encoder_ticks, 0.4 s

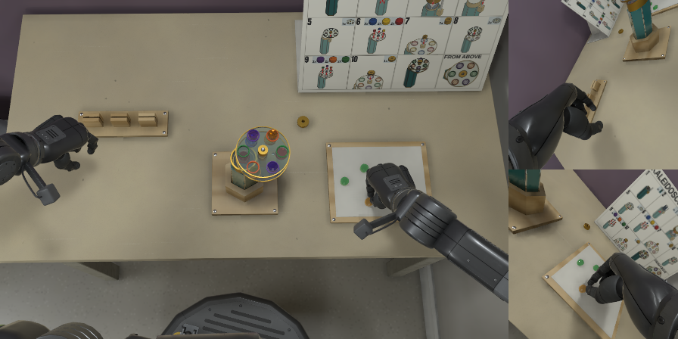R joints 100 58 -110 118 -122 45 -137, 471 -187 49, -1 -1 -100, 87 50 -1, 0, tips 15 39 124, 17 52 126, 6 44 74, -10 40 66, -21 39 60. L joints 110 99 -102 124 90 -56 -2, 379 384 129, 0 1 -100, -90 44 1, 13, tips 15 -27 125, 15 -67 125, 7 -44 74, -10 -40 66, -21 -39 60. Torso joints 228. Base. Camera 139 -16 1091, 30 7 -95, 25 -97 1
3182,2713,798,3393,664,2560,493,0,15,39,124,17,52,126,6,44,74,-10,40,66,-21,39,60,3296,3175,887,3455,3068,1412,2026,13,15,-27,125,15,-67,125,7,-44,74,-10,-40,66,-21,-39,60,228,0,0,2048

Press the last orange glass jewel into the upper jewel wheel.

3177,2716,796,3395,657,2559,496,12,15,26,125,15,68,126,6,44,74,-10,41,66,-21,39,60,3296,3175,886,3454,3067,1412,2026,13,15,-27,125,15,-66,125,7,-44,74,-10,-40,66,-21,-39,60,228,0,0,2048
